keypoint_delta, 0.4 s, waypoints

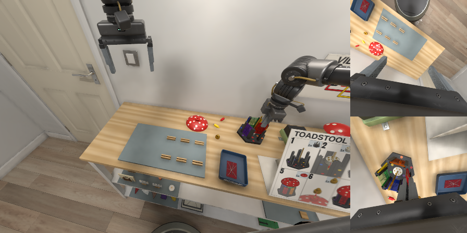R 445 486 445, 0 100 0, -20 0 -98, 3. L -135 177 403, 0 100 0, -99 0 -13, 110. Base. Camera 629, 0 70 72, 100 0 0

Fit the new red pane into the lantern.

R499547500499500496501500505 L500500501 B500500500
